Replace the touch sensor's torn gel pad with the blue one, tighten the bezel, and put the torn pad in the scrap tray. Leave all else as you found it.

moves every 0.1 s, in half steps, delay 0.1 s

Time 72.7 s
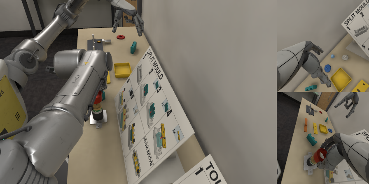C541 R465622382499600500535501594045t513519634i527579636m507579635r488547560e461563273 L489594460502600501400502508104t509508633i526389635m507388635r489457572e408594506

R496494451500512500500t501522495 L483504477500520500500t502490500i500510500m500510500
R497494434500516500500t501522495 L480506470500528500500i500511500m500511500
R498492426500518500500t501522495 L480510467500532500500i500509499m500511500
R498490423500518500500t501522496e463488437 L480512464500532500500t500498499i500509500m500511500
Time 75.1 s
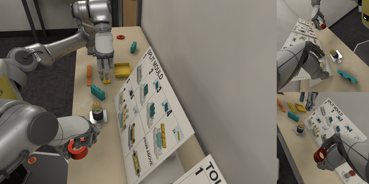C541 R464616324499600500577501564045t513518634i527579636m507579635r488547560e422561224 L467613407502600499481502598061t512488634i526411635m507410635r489457571e442616492

Rt501522496 L482522426499524498500
Rt501522496 L482522429499524498500
Rt501522496 L484520438498522501500
Rt502522496 L486516449498518501500e541522455
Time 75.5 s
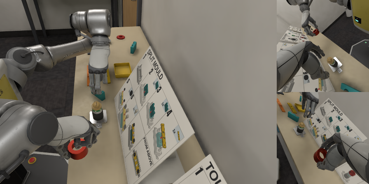C541 R464616323499600500577501564045t513518634i527579636m507579635r488547560e422561224 L465618393502600498499502600061t512488634i526411635m507410635r489457571e454619482

R497498500t502523496 L489510462497514500500
Rt502523496 L492506472499510498500
Rt502522496 L494504484500506500500
Rt502522495
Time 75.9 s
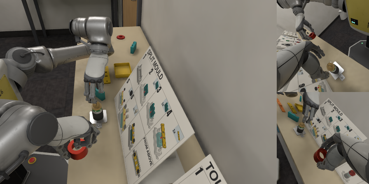C541 R464616323499600500577501564045t513518634i527579636m507579635r488547560e422561224 L463620387502600498507502600061t512488634i526411635m507410635r489457571e459622476

Rt502522495
Rt502522495
Rt502522496i497488497
Rt502522496
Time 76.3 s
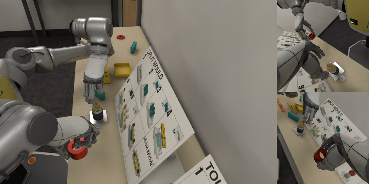C541 R464616323499600500577501564045t513518634i527579636m507579635r488547560e422561224 L463621387501600498507502600061t512488634i526411635m507410635r489457571e459622476

Rt502522496i498488497
Rt502523496 L497498500
Rt502523496
Rt502523496
Rt502523496
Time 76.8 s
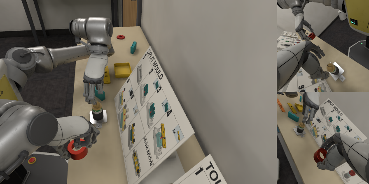C541 R464616323499600500577501564045t513518634i526579635m507579635r488547560e422561224 L463620387501600498507502600061t512488634i526411635m507410635r489457571e459622476

Rt502523496
Rt502523496 Le498496504
Rt502523496 Le485464523
Rt502523496 Le470430541
Rt502523496e502500499 Le461416546
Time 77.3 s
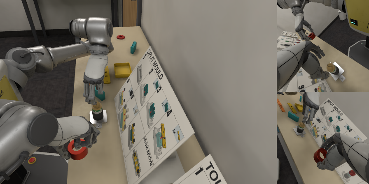C541 R464616323499600500577501564045t513518634i526579635m507579635r488547560e422561224 L463621387501600498507502600061t512488634i526411635m507410635r489457571e456614480

Rt502523496 Le458416540
Rt502523496 Le459418532
Rt502523495 Le462424524
Rt502523495 Le466432518
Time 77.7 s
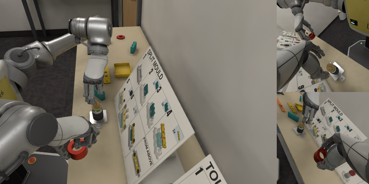C541 R464616323499600500577501564045t513518634i526579635m507579635r488547560e422561224 L463620387501600498507502600061t512488634i526411635m507410635r489457571e447596487

Rt502523496
Rt502523496
Rt502523496
Rt502523495
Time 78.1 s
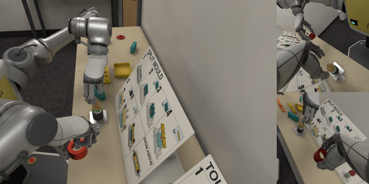C541 R464616323499600500577501564045t513518634i526579635m507579635r488547560e422561224 L463620387501600498507502600061t512488634i526411635m507410635r489457571e445592488

Rt502523495
Rt502523496 L497500500
Rt502523496 L497508500
Rt502523496 L497518500e497504503
Rt502523495 L499528498
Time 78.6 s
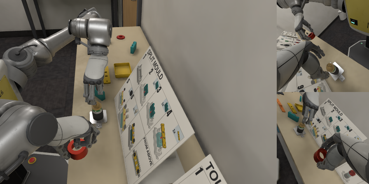C541 R464616323499600500577501564045t513518634i526579635m507579635r488547560e422561224 L463623387501600498507502600061t512488634i526411635m507410635r489457571e444592489

Rt502523495 L499536498
Rt502523496 L497540500
Rt502523496 L497538500
Rt502523496 L497530500
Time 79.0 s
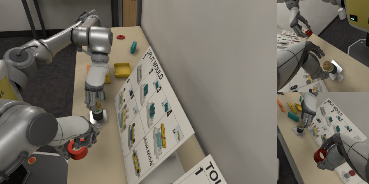C541 R464616323499600500577501564045t513518634i526579635m507579635r488547560e422562224 L463631387501600498507502600061t512488634i526411635m507410635r489457571e444596490

Rt502523495 L497524500
Rt502523495 L498516501
Rt502523496 L499510498
Rt502523496 L499504498
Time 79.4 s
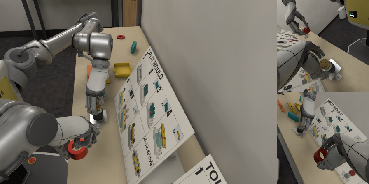C541 R464616323499600500577501564045t513518634i526579635m507579635r488547560e422562224 L463635387501600498507502600061t512488634i526411635m507410635r489457571e444598490

Rt501523496
Rt502523495
Rt502523495
Rt502523496 Lt500497500i500503500m500502500
Rt501523496 L500498500t501495500i500505500m500505500
Rt501523496 Li500505500m500505500
